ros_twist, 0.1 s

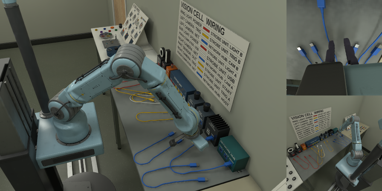R 579 -243 61, 36 7 -93, 21 -98 1, 23. Base. Camera 164 -847 863, 22 76 -61, 96 -29 -1

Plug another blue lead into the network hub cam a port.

twist: {linear: {x: -0.086, y: 0.135, z: 0.007}, angular: {x: -0.05, y: 0.10, z: 0.24}}
gripper: {position: 0.023}
cmd_vel: {linear: {x: 0.000, y: 0.000}, angular: {z: 0.00}}
